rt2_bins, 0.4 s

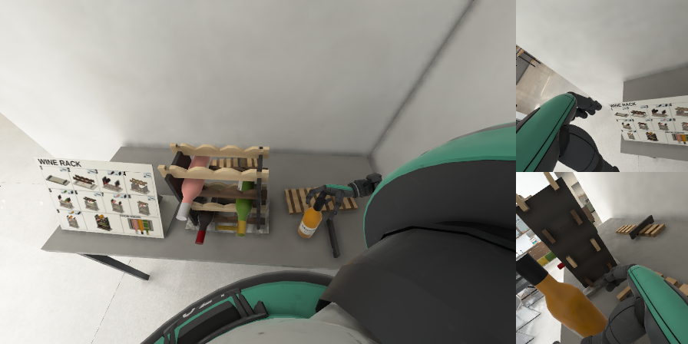R 264 -389 112, -33 87 -37, 94 35 0, 80, tips 15 -1 125, 24 94 125, 6 94 125, -10 40 66, -21 39 60. L 485 355 626, 0 0 -100, -100 0 0, 96, tips 15 12 123, 21 -106 124, 4 -106 125, -13 -107 122, -28 -104 102. Base. Head -27 50. Camera 71 -35 719, 57 -29 -77, -45 -89 0

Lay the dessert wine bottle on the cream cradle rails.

0 118 154 117 128 128 128 44 128 128 128 128 128 128 128 128 128 128 128 128 128 128 128 128 128 128 128 128 128 0 128 128 128 128 128 128 128 128 128 128 128 128 128 128 128 128 128 128 128 128
